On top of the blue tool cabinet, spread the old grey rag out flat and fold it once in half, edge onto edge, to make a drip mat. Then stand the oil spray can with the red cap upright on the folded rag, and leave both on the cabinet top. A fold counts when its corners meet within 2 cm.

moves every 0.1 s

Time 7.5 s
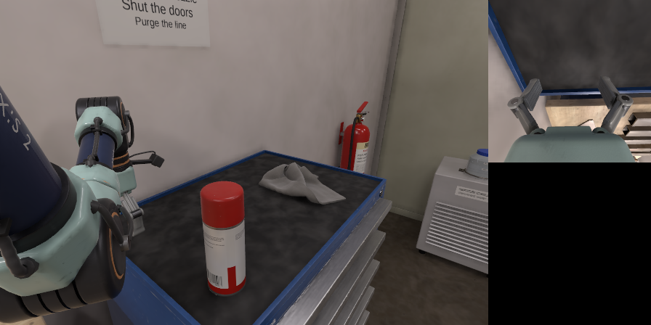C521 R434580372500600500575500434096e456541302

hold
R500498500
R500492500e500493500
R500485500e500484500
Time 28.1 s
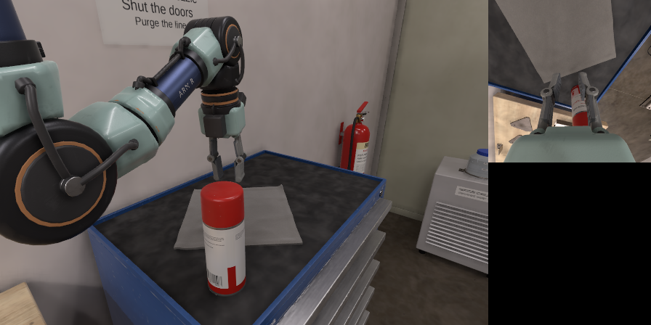C521 R491550370505599511596498473031e455520301

R517507497497478498500
R525510496495469499500
R528512494493462500500
R530514494493459500500
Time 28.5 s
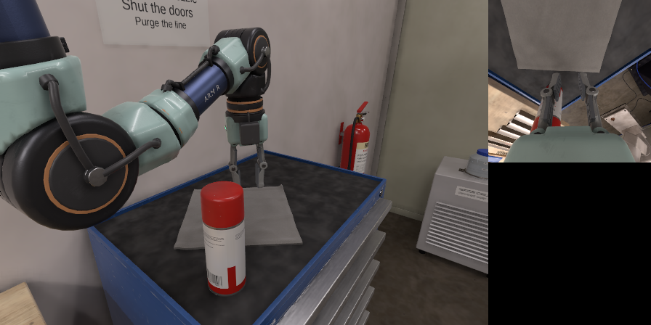C521 R502555369502600505597497522031e458520305

R529516493494458501500
R525519493496457501500
R522521492498457500500
R518524491499457500500
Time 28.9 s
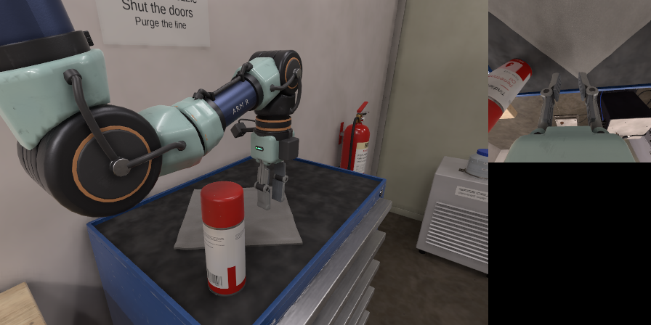C521 R513563366499600500565501576031e463519309

R516525492500458499500
R514526492501459499500
R513526491501460499500
R510520493500469499500
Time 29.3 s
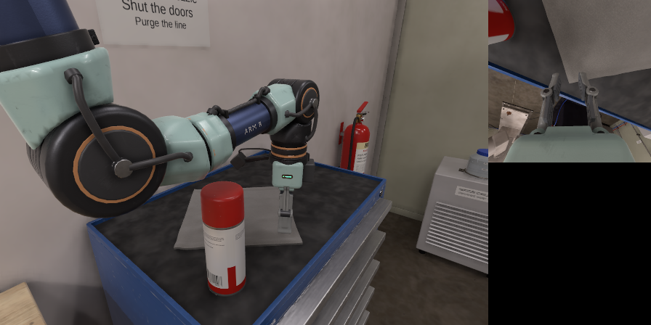C521 R519574363499600500512500599031e465518309

R506513496500480499500
R503507498500489499500
hold
hold
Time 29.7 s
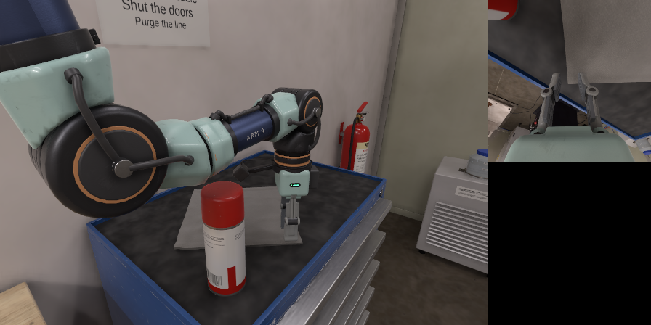C521 R520577362500600500498500600031e465518309

hold
R499506500
R499513500
R499515499
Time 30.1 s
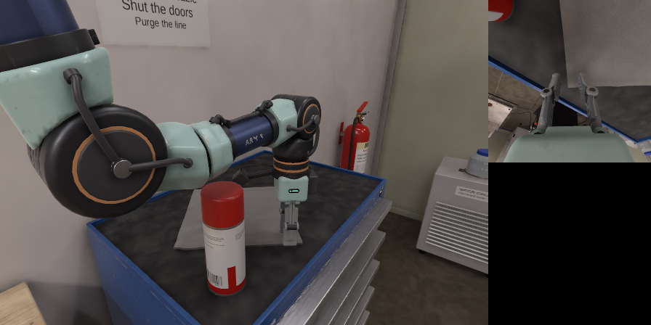C521 R520580362500600500498500600031e465518309

R499512499500500500488
R499507500
R499503500500500500477
hold
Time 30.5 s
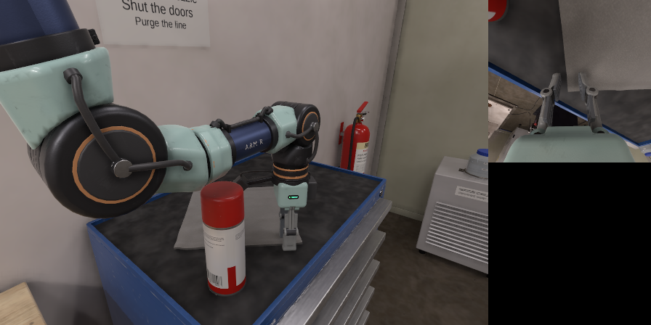C521 R520582362500600500498500600031e465518309

R500501499500500500468
hold
R501502499
R500502499
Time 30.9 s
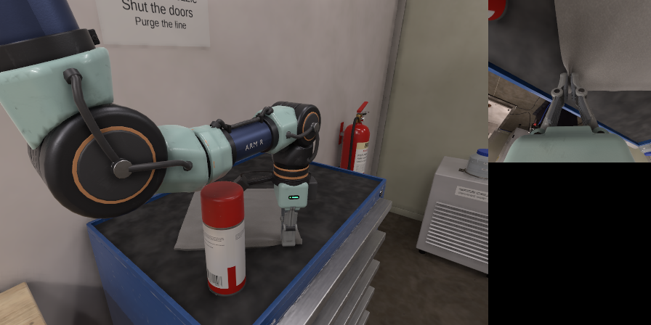C521 R520583362500600500498500600004e465518309

R499501499
hold
hold
hold
R499491507
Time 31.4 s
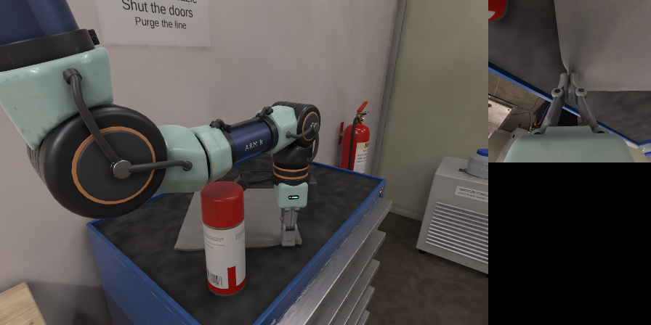C521 R520582362500600500498500600004e465518309

R498480516
R499471525
R499468530
R499471534
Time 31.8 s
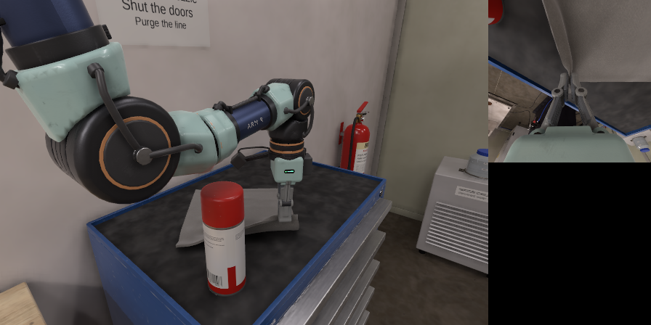C521 R519572371500600500498500600004e468517314

R499475538
R500481541
R500487543
R502496543
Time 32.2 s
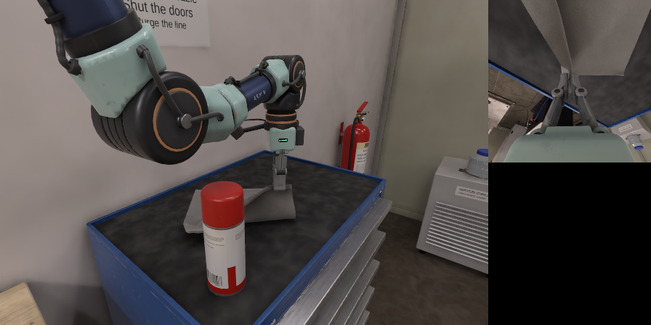C521 R518563388500600499498501600004e474512327

R503504543
R503510540
R503512536
R502512529
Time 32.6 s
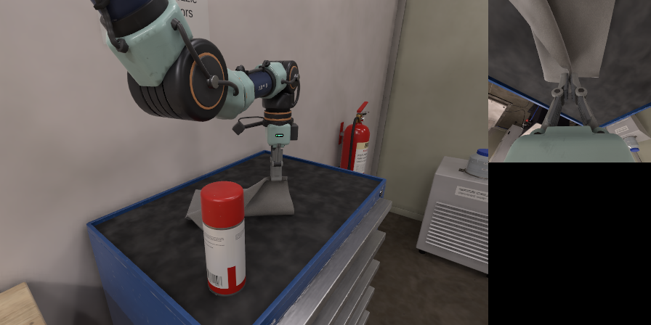C521 R518567406500600499498501600004e479503341

R502510523
R501506512
R501502504
hold
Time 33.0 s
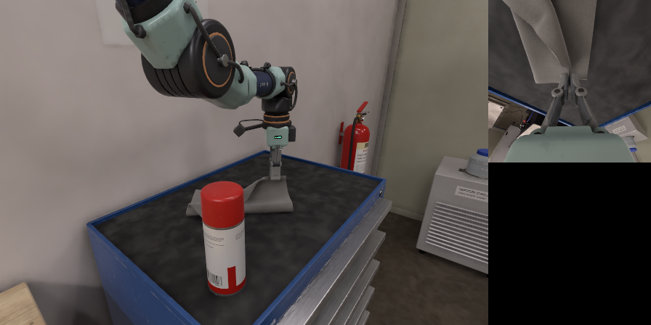C521 R519570412500600500498500600003e481499347

R501500500
hold
hold
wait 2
R504504507
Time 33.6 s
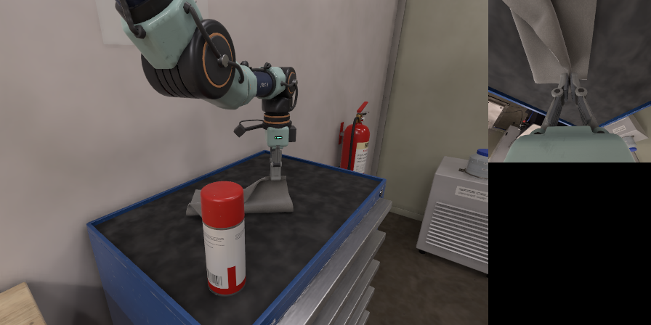C521 R519570412500600500498500600003e481499347

R507510512
R506515512502500499500
R502521507503500498500
R500520503504500497500
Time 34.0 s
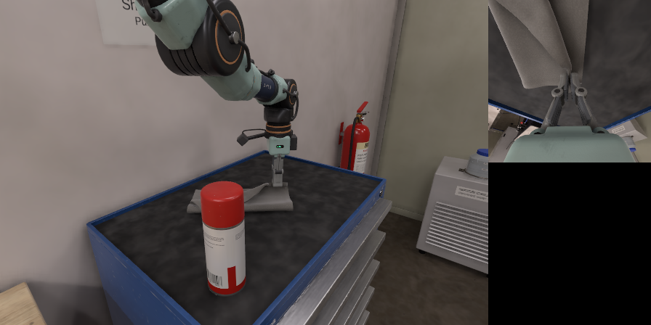C521 R521577416501600502498498600003e485492353

R500515503505500497514
hold
R500501501502500499530
R501495500
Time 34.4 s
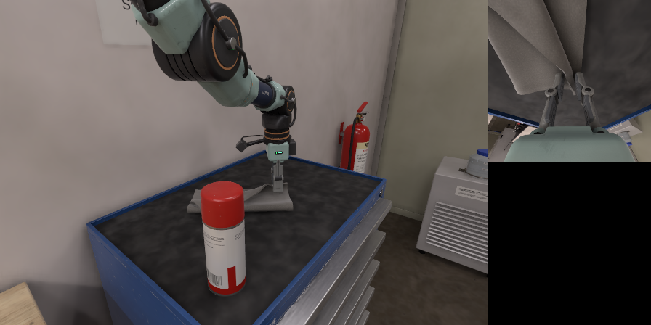C521 R521580417503600506498494600027e484494352

R499492498
R497485497497499502500
R491480492494496504500
R480485483495488503500
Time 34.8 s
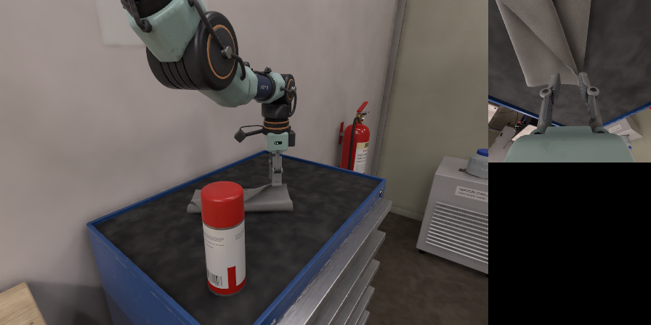C521 R518572414501600502493498600034e482496349

R468495470497479501500
R461502463499475500500
R461503463499475500500
R462504465499476501500
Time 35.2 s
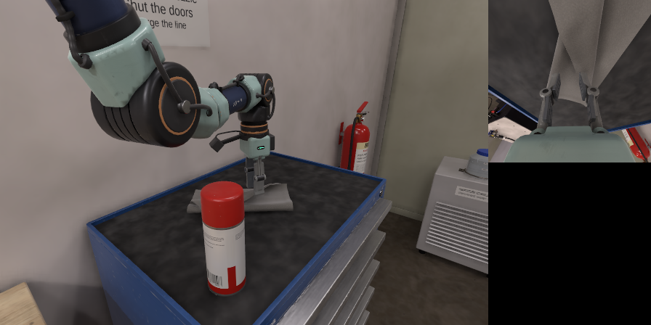C521 R503572399501600501460500591034e470511332

R463503466499476501500
R463503465499476501500
R467503469499479501500
R475503477499484501500
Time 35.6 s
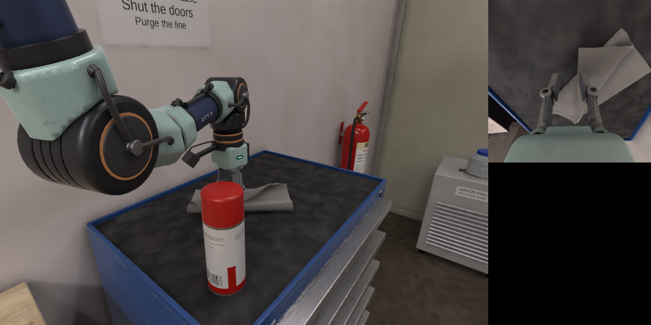C521 R489573385500600500433500574034e460518316

R483502485500489500500
R492501493
R497501497
R500500501499500501500
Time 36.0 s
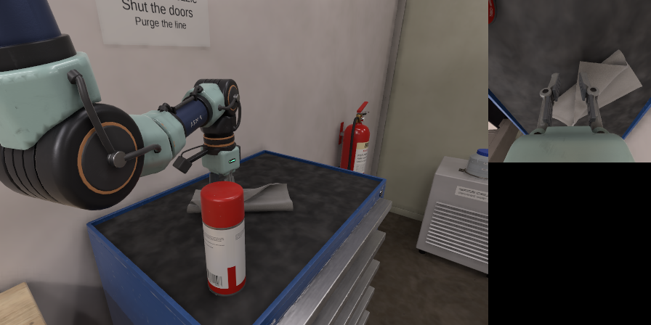C521 R486574382500600500428500569034e458519311

hold
hold
R492509505500503500491
R485517510500505500490
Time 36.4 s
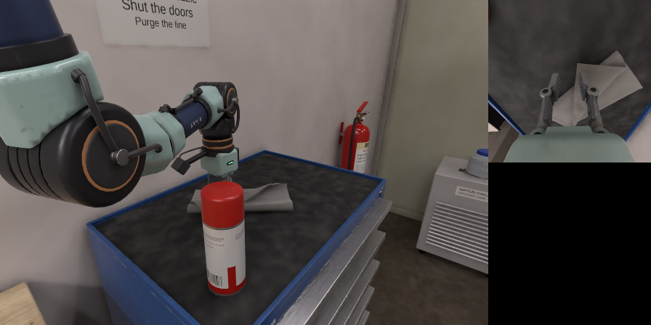C521 R484576384500600500430500571032e458519312

R486521509500504500500
R494520504501502500486
R498513500
R499504499500500500489
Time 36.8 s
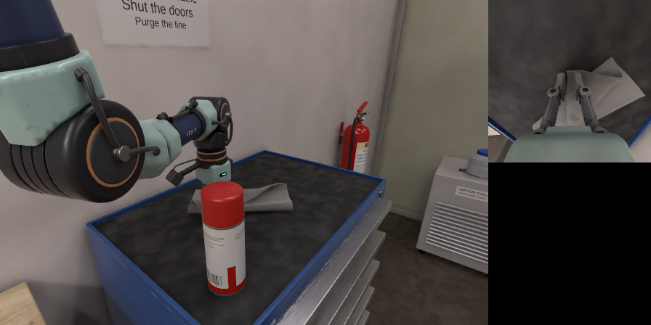C521 R481582386500600500432500573013e458518313

hold
R500502500500500500495
R501501500
R502501500
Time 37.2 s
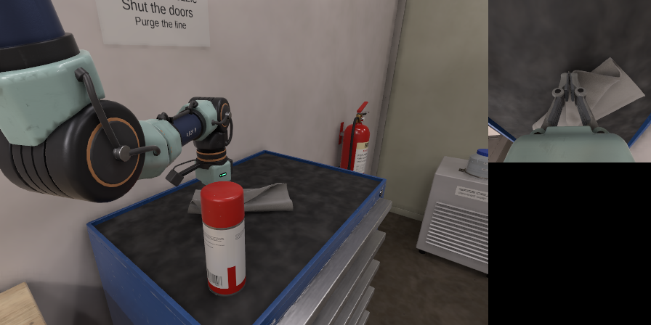C521 R481582386500600500432500573002e458518313

hold
R500501499
hold
hold
R498488504500504500500
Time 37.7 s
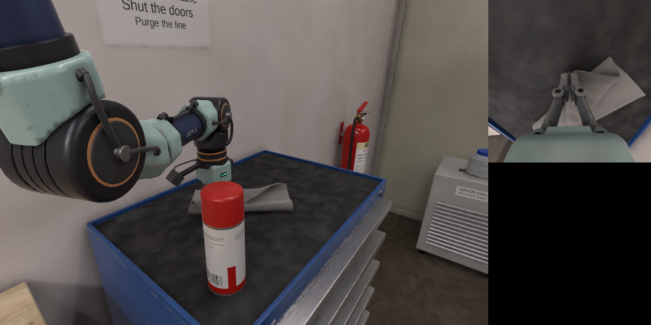C521 R481582386500600500432500574002e458518313

R496475511500510500500
R494468520499517500500
R491469526499523500500
R488474532500528500500
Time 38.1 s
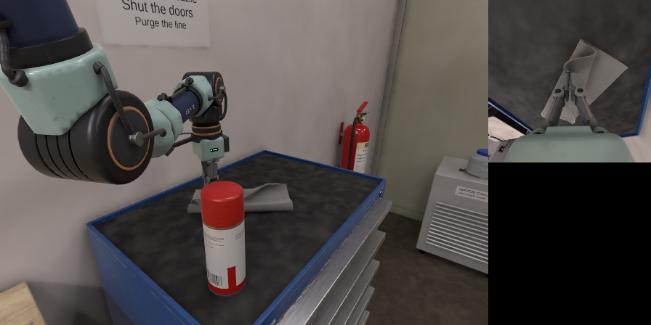C521 R478569395500600500455500590001e458517319

R486483533500531500500
R484494534500527500500
R482503534500522501500
R485507527500516501500
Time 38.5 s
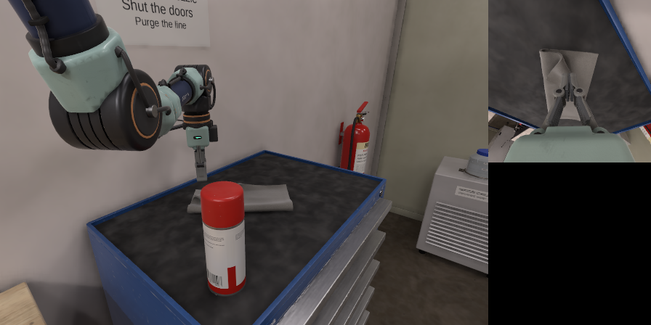C521 R470568409500600499491501600000e458512332

R492505515
R497502505501502500500
hold
hold
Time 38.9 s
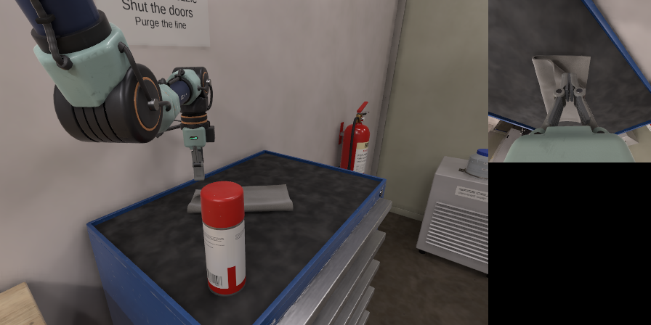C521 R469569411500600500495500600000e458511335

R500500500500500500500
hold
hold
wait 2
B497500500
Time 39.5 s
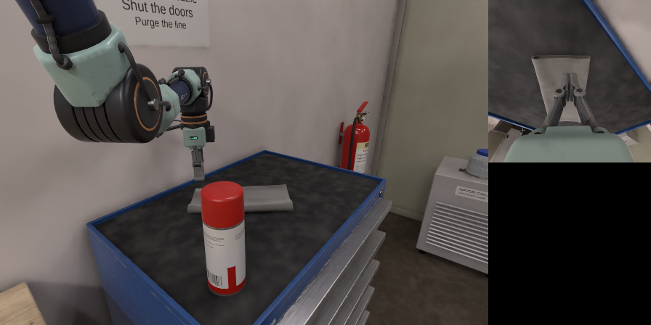C521 R469569411500600500495500600000e458511335

B487500500
B472500500
B457500500
B448500500
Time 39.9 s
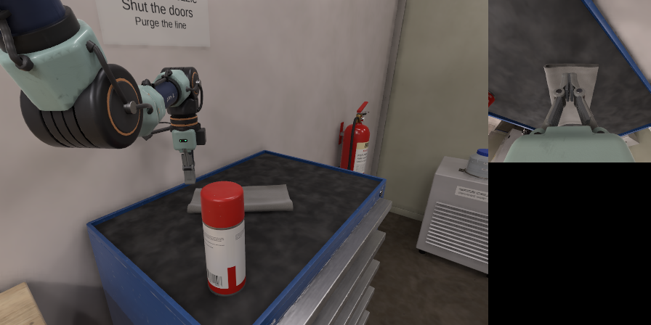C521 R462568403500600500495500600000e451511328

B447500500
B454500500
B465500500
B482500500
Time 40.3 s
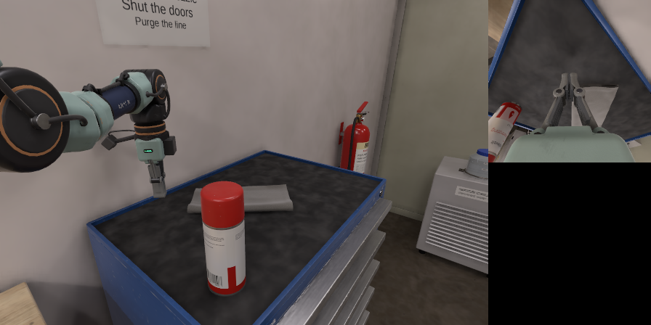C521 R448569388500600500495500600000e438511312

hold
hold
hold
hold
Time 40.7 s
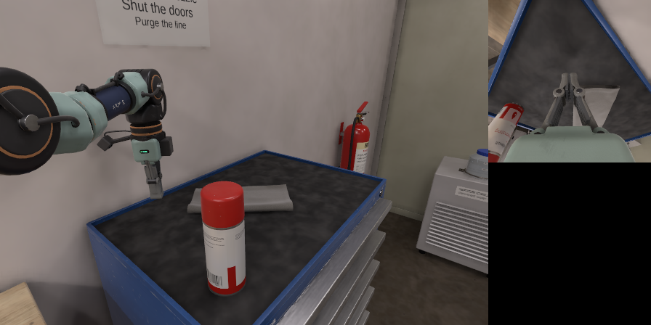C521 R448569387500600500495500600000e437511312

hold
R500499499500501500509
R502494495502508500500
R504489491505516500525
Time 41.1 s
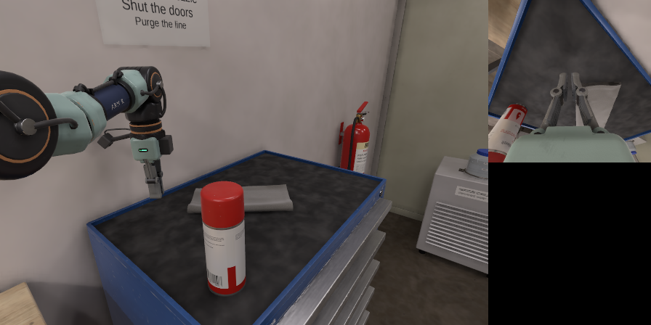C521 R448567386500600502503498600012e437512310

R507483485507525500500
R509477481509532500524
R510475479510535501500
R510475478510536502528
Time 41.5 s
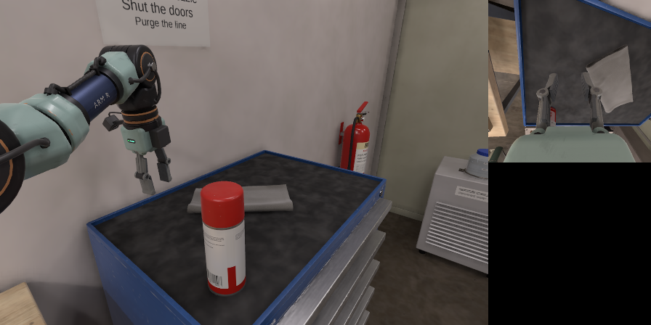C521 R452557378503599516548485587045e436516298

R510475479511536504500
R510475479511537505525
R511476479511536505500
R512477478512535506528
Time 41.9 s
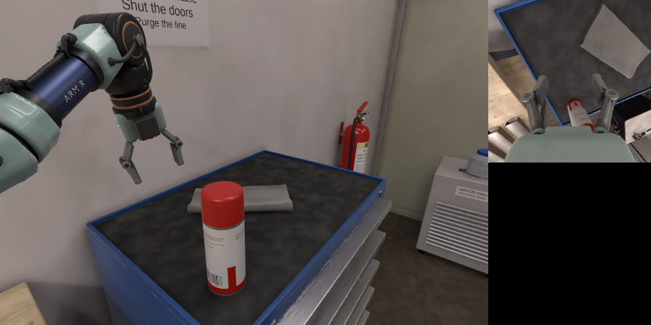C521 R457546369508595530586479547079e435519285

R513480477512534506500
R515482476513535507511
R520483472515534506500
R526484467516533504500
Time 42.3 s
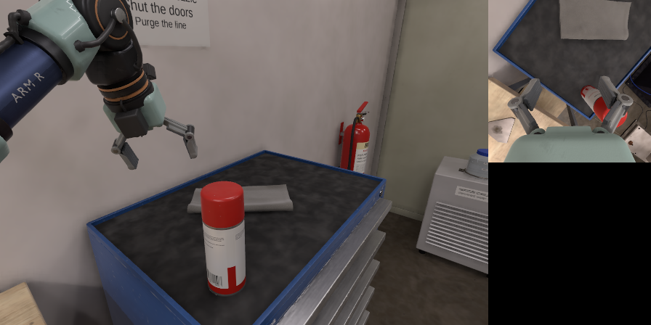C521 R465538358516589543599484495096e431520271

R531488462517533503500
R535493459517532501500
R537496458517531499500
R536497460517530498500
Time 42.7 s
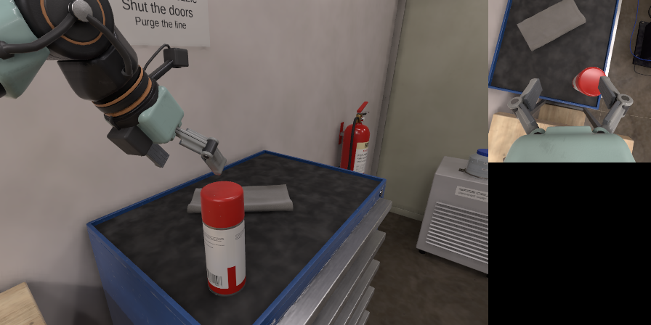C521 R480535341536577552586495448096e419518255

R528498469513523498500
R519499479508516498500
R511499488504509498500
R504500495
